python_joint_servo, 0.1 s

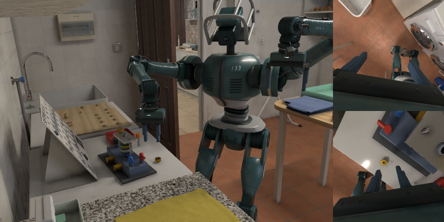R joints 106 26 -109 79 -74 82 28, 537 -137 955, 0 -1 -100, 36 -93 1, 40. L joints -1 126 29 114 134 -96 36, 319 313 1157, 0 0 -100, 0 -100 0, 110. Torso joints 354. Base. Camera 1408 499 1411, -80 -52 -30, -53 85 -5
right.servo_j([1.852, 0.453, -1.906, 1.375, -1.284, 1.426, 0.488])
right.gripper.move(0.040)
left.servo_j([-0.013, 2.195, 0.500, 1.984, 2.333, -1.682, 0.628])
left.gripper.move(0.110)
torso.move(0.354)
base.move(0.000, 0.000, 0.000)

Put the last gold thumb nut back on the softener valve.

right.servo_j([1.775, 0.447, -1.880, 1.400, -1.345, 1.385, 0.071])
